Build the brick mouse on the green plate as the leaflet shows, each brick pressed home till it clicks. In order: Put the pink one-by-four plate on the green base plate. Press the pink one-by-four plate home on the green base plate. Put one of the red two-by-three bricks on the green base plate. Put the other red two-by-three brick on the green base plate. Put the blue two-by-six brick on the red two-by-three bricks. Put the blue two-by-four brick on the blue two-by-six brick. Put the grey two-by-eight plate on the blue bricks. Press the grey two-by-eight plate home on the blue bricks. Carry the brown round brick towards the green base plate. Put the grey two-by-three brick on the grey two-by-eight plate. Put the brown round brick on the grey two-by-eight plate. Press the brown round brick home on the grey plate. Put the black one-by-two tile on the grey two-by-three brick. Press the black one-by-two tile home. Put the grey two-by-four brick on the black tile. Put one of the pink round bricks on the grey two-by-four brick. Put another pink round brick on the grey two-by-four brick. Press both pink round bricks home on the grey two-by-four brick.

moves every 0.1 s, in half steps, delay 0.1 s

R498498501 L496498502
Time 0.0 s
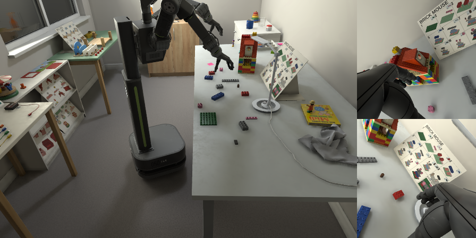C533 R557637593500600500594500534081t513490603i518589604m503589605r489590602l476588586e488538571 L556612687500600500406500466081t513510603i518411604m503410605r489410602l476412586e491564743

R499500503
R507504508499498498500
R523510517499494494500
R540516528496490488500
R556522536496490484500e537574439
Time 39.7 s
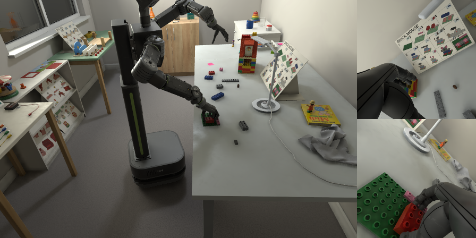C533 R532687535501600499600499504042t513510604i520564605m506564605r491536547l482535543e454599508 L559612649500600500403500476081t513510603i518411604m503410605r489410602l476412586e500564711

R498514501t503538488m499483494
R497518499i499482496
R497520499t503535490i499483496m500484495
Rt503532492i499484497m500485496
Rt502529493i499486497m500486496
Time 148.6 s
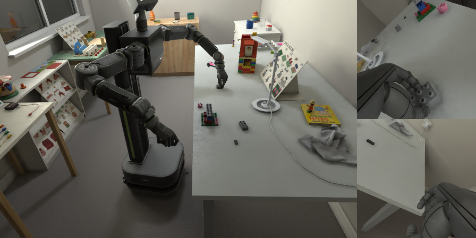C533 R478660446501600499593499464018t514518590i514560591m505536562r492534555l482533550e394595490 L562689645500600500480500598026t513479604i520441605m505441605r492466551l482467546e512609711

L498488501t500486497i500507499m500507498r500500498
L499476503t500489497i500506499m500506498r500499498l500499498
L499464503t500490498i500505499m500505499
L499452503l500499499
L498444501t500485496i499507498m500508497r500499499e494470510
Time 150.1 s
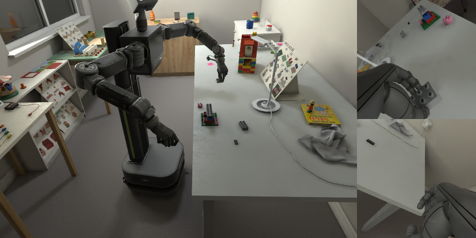C533 R478660446501600499593498464018t514518590i514560591m505536562r492534555l482533550e394594489 L561677643500600500481500598026t513480604i520441605m505441605r491464547l482465543e511603713

L458470368500508500500t501482495m500510497e554476439
L453468359500510500500m500509497e559472425
L453466357499510498500t501483495i499509498e560472413
L453466357497510499500i499508498e557472403
L454466356497510499500
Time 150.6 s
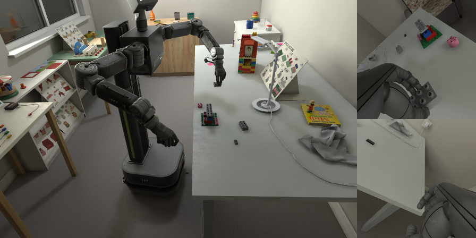C533 R478660446501600499593499464018t514518590i514560591m505536562r492534555l482533550e394594489 L553671614500600501487499599027t513480604i520441605m505441605r491464547l482465543e522598699

L456468356498510501500
L455470354500510500500t502481495i499509498m500510497e540482376
L455472354500510500500e532484369
L452474353499510498500e522488368
L451480354497510499500e512498366
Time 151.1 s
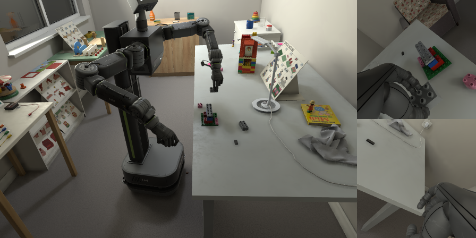C533 R478660446501600499593499464018t514518590i514560591m505536562r492534555l482533550e394595490 L543664582500600501495499600026t513480604i519441605m506441605r491464547l482465543e532593673

L451488358497510499500e501506368
L456492367497510499500e492512372
L464498387497508499500t501483495
L474508414497506499500
L482516446
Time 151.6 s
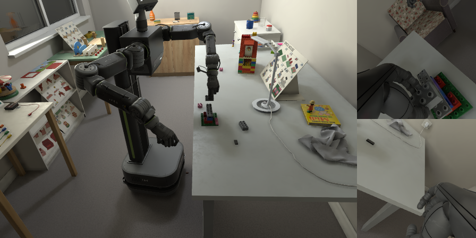C533 R478660446501600499593498464018t514518590i514560591m505536562r492534555l482533550e394595490 L533662551500600501503499600026t513480604i519441605m506441605r491464547l482465543e533594645

L491514475
L498508492
L501504502
hold
hold
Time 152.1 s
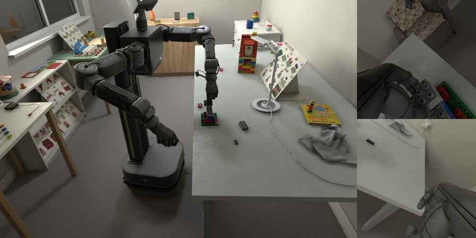C533 R478660446501600499593499464018t514518590i514560591m505536562r492534555l482533550e394594490 L531664544500600500504500600027t513481604i519442605m506442605r491464547l482465543e531597638

hold
L497502499497500499500
L495506496496500497500
L495512496496500497500
L496518497
L498520501
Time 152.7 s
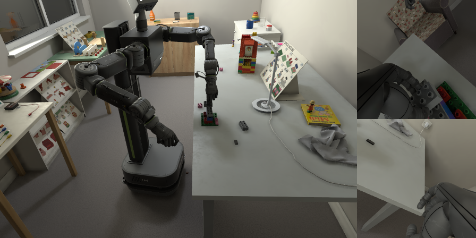C533 R478660446501600499593499464018t514518590i514560591m505536562r492534555l482533550e394594490 L531666543501600498504502600027t513481604i519442605m506442605r491464547l482465543e531598637

L499520503
L499518503
L499516503
L499512503
L498508501
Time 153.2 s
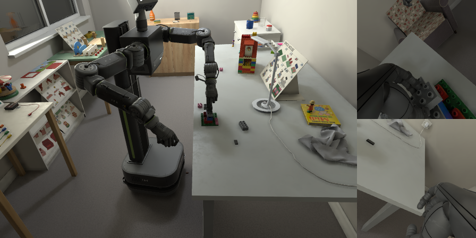C533 R478660446501600499593499464018t514518590i514560591m505536562r492534555l482533550e394594490 L531670543501600498504502600027t513481604i519442605m506442605r491464547l482465543e531601637

L496504502
hold
Lt502481495i500508498m499509496
hold
hold
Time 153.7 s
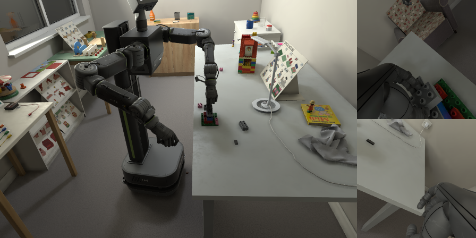C533 R478660446501600499593499464018t514518590i514560591m505536562r492534555l482533550e394594490 L531671543501600498504502600026t513481604i519442605m505442605r491464547l482465543e531601637

L498506501t503472490i499512497m499514495
L498508501t504467486i498515495m499516493e498502492
L498512501t504465486i498516495m500517493
L498514501i498516495
L499516503
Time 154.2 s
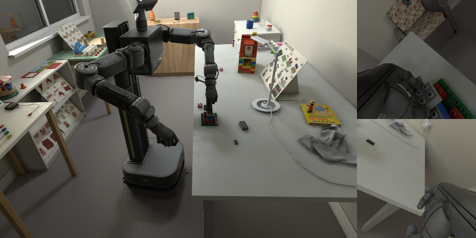C533 R478660446501600499593498464018t514518590i514560591m505536562r492534555l482533550e394595490 L531672543501600498504502600025t513480604i520442605m505442604r491464547l482465543e531601636

L499516503
L497516504
Lt504467487i499515496
L497510504
L497504504i498515495m499515494
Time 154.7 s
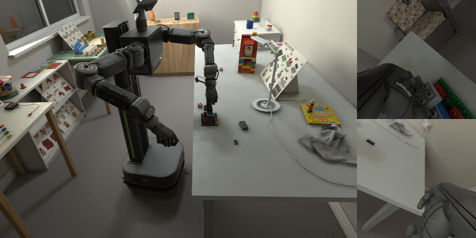C533 R478660446501600499593498464018t514518590i514560591m505536562r492534555l482533550e394595490 L531672543501600498504502600025t513480604i520442605m506442604r491464547l482465543e531602636

hold
L496504502t503469487
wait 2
L499502503t501483495i499508498m499508497
L499498503t500500501i500500501m500501500
L499496503t500501500i500499500m500499500
L499494503t500501500i500499500m500498500
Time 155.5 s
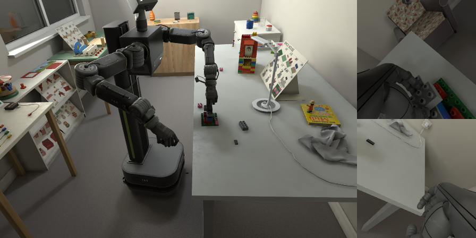C533 R478660446501600499593498464018t514518590i514560591m505536562r492534555l482533550e394595490 L531672543501600498504502600027t513482604i519442605m506442605r491464547l482465543e531602636

L499486503t500501500i500498500m500498500
L498476505t500502500i500497500m500498500
L495470516t500508500i500492500m500492500r500500501l500501503
L494470526503498501500t500510500i500489500m500489500r501503503
L491480534504498503500i500492500r500502505l501502505
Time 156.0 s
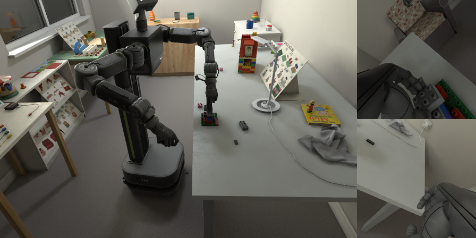C533 R478660446501600499593499464018t514518590i514560591m505536562r492534555l482533550e394595490 L531669543501600498504502600036t513486604i519437605m506437605r491464548l482465543e531599637

L493490533504498503500t500503500r500501503l500500503e504480520
L495502525r500500502l500500502
L496508514503500501500r500500502l500500501
L497510506
L496510502r500500502l500500501
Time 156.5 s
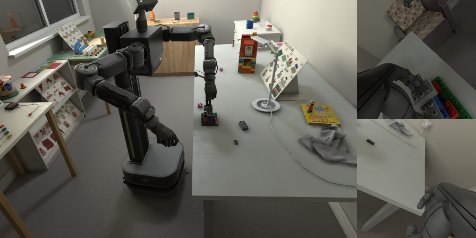C533 R478660446501600499593499464018t514518590i514560591m505536562r492534555l482533550e394595490 L530667549500600500503500600052t513493604i519429605m506428605r492466553l482466548e532596642

L499510503r500500502
L499512503
L499514503i501499500m499500501l501501501
L499516503
hold
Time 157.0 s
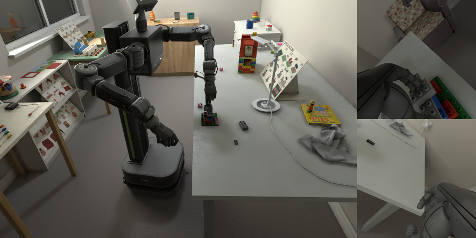C533 R478660446501600499593498464018t514518590i514560591m505536562r492534555l482533550e394595490 L530668549500600499503501600051t513493604i519429605m506429605r492466555l482467550e532597642

L499514503m499499501
L499508503
L499498503i501498500
L499486503m499498502
L499476503
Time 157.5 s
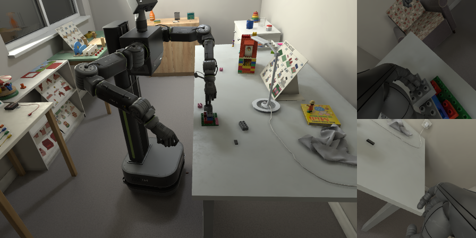C533 R478660446501600499593499464018t514518590i514560591m505536562r492534555l482533550e394595490 L530668549500600500503500600052t513493604i520428605m505429605r492466555l482467550e532597642

L497478504
Li500501500m500501499
L497494504m501501499
hold
hold
